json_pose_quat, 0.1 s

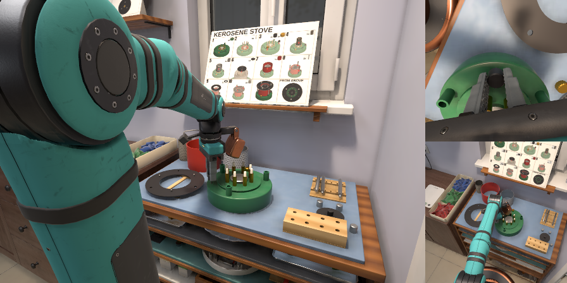R 469 200 98, 0 0 -100, 52 85 0, 23. Camera -87 -268 449, 73 61 -31, 63 -78 -3
{"arm": {"position": [0.469, 0.200, 0.098], "rotation": [0.002, -0.271, -0.963, -0.002], "gripper": 0.023}}

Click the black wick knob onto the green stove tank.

{"arm": {"position": [0.469, 0.200, 0.092], "gripper": 0.012}}
